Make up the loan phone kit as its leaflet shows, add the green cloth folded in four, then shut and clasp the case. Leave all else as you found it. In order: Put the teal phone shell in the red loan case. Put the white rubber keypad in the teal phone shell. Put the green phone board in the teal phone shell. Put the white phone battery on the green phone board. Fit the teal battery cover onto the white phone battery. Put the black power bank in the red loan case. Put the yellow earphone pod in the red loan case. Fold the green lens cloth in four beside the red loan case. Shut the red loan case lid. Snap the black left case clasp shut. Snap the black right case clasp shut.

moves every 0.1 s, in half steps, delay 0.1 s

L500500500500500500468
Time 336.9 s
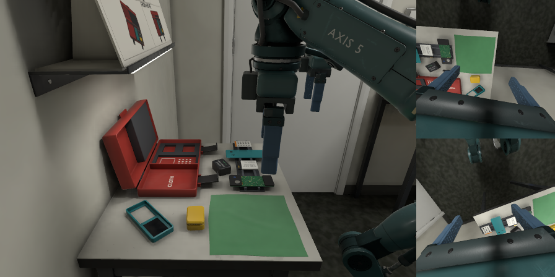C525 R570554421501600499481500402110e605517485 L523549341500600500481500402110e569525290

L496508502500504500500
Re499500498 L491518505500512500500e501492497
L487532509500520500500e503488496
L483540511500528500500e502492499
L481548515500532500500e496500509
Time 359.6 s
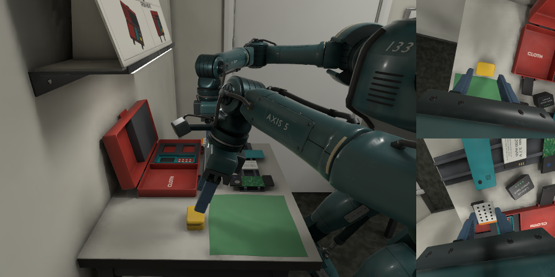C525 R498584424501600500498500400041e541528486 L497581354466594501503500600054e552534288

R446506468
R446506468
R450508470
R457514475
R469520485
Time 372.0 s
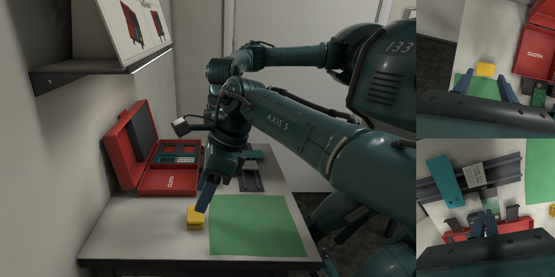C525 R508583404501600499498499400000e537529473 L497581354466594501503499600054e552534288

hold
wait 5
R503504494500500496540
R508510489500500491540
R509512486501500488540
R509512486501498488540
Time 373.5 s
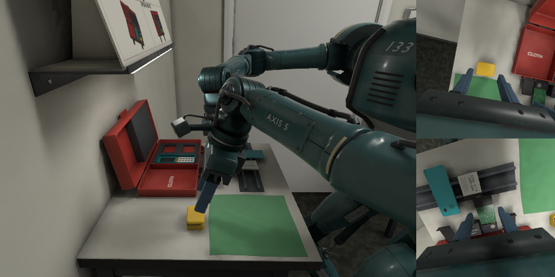C525 R511587400514599500498500400054e536532468 L497581354466594501503499600054e552534288

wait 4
R500500500499500498500
hold
hold
R498500501501500502494
R494502501500500504500
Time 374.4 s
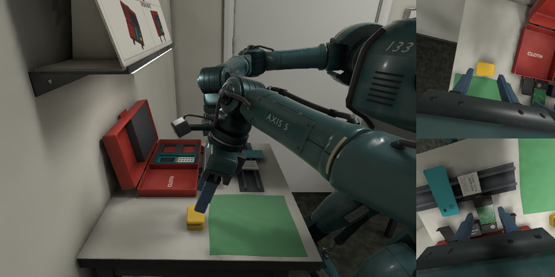C525 R510587400514599500498500400054e536532468 L497581354466594501503499600054e552534288

R489504501499500507500
R488506502500500509500
R488506502500500509500
R492506502
R496508500499500503500
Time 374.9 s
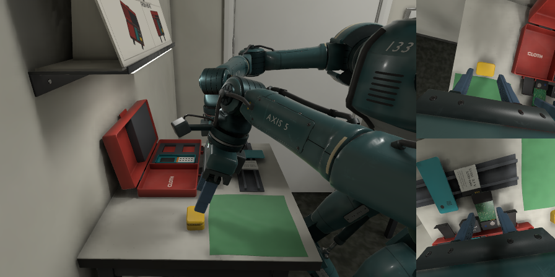C525 R508588400508600500498500400048e536532468 L497581354466594501503499600054e552534288

R498512501501500502503
R500514500
R502512499
R502510499500500500496
R500508500
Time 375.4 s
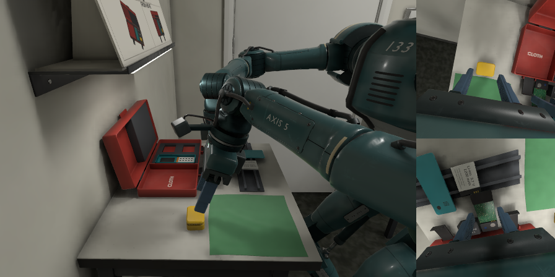C525 R508591400507600500498500400051e536533468 L497581354466594501503499600054e552534288

R500508500
R500508500
R501506502
R501506502
hold
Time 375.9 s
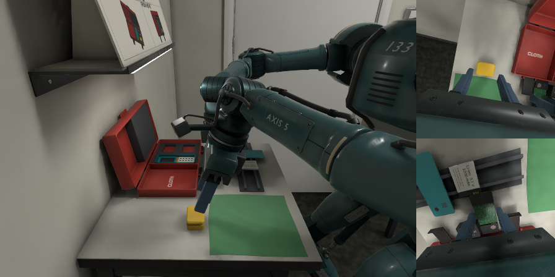C525 R508593400507600500498500400047e536534468 L497581354466594501503499600054e552534288

R500504500
hold
hold
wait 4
R500500500500500500491
hold
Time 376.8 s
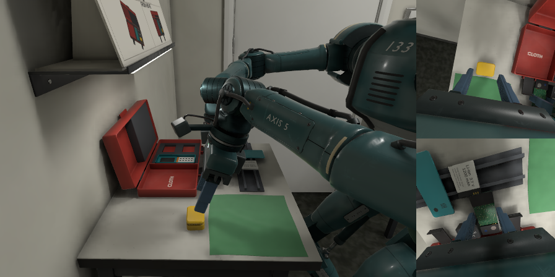C525 R508593400507600500498500400044e536534468 L497581354466594501503499600054e552534288

R501500497
R501500497500500500491
hold
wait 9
R500496500
R501494502
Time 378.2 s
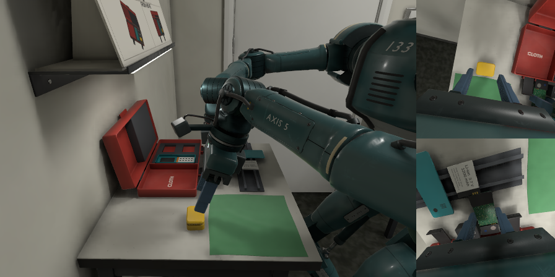C525 R508593400507600500498500400043e536534468 L497581354466594501503499600054e552534288

R500490500
R500488500
R502486499
R502488499
R500492500
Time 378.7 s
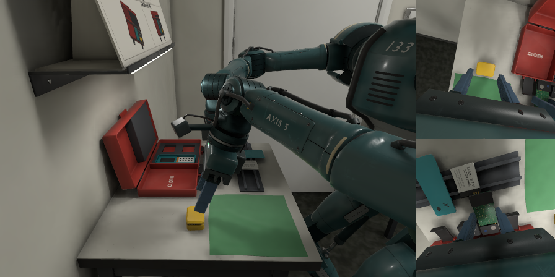C525 R508590400507600500498500400043e536533468 L497581354466594501503499600054e552534288

hold
hold
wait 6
R501488502499500503500
R499474503500500504500
R489468506501500506500
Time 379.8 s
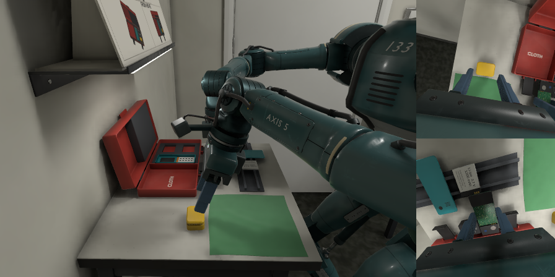C525 R508587400505600500498500400043e536531469 L497581354466594501503499600054e552534288

R479470511500500504500
R467482518500500504500
R458494523499500503500
R453502523
R452502524
